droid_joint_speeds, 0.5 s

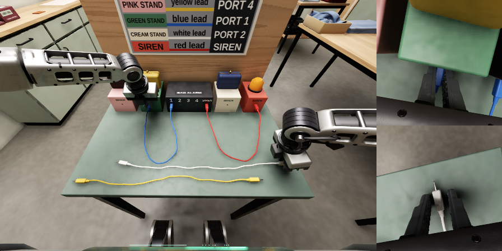R joints 89 65 -117 128 -116 87 -22, 312 -320 16, -1 -34 -94, -100 1 1, 26. L joints 93 34 -109 89 76 -62 60, 551 166 57, 32 0 -95, -1 -100 -1, 11. Torso joints 379. Base. Head 0 50. Camera 114 0 447, 64 0 -77, 0 -100 0

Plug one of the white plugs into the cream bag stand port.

[0.00, 0.01, 0.00, 0.01, 0.00, 0.00, 0.01, 0.76, 0.01, 0.04, 0.00, 0.08, -0.01, -0.02, 0.04, 1.00, 0.000, 0.001, 0.000, -0.001, 0.00, 0.00]
